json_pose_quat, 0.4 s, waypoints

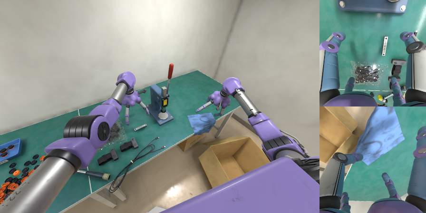R 594 -633 123, 23 -1 -97, 97 -4 23, 81, tips 0 -52 182, 143 0 160, 8 48 180, -142 0 161. L 736 -40 148, 0 0 -100, -49 -87 0, 195, tips 0 110 179, 110 0 179, 0 -110 179, -110 0 179. Camera 98 -27 784, 68 -23 -69, -32 -95 0
{"right": {"position": [0.594, -0.633, 0.123], "rotation": [0.084, 0.717, 0.687, 0.080], "gripper": 0.081, "thumb": [0.000, -0.052, 0.182], "index": [0.143, 0.000, 0.160], "middle": [0.008, 0.048, 0.180], "ring": [-0.142, 0.000, 0.161]}, "left": {"position": [0.736, -0.040, 0.148], "rotation": [0.000, -0.967, 0.255, 0.000], "gripper": 0.195, "thumb": [0.000, 0.110, 0.179], "index": [0.110, 0.000, 0.179], "middle": [0.000, -0.110, 0.179], "ring": [-0.110, 0.000, 0.179]}}

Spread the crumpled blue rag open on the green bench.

{"right": {"position": [0.596, -0.622, 0.113], "rotation": [0.059, 0.624, 0.776, 0.074], "gripper": 0.108, "thumb": [0.000, -0.063, 0.179], "index": [0.146, 0.000, 0.157], "middle": [0.002, 0.064, 0.178], "ring": [-0.146, 0.000, 0.157]}}
